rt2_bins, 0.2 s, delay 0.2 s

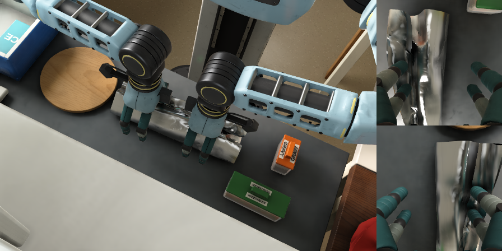R 366 -61 63, 0 0 -100, -100 -7 0, 83, tips 19 -50 131, 19 49 131, -19 50 131, -19 -50 131. L 355 71 64, 0 0 -100, 100 7 0, 83, tips 18 50 131, 19 -50 131, -19 -49 131, -19 50 131. Base. Camera 721 120 834, -43 -10 -90, -42 90 11

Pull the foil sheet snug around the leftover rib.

0 123 127 120 128 128 128 65 128 128 128 128 128 128 128 128 128 128 128 128 123 128 121 128 128 128 63 128 128 128 128 128 128 128 128 128 128 128 128 128 128 128
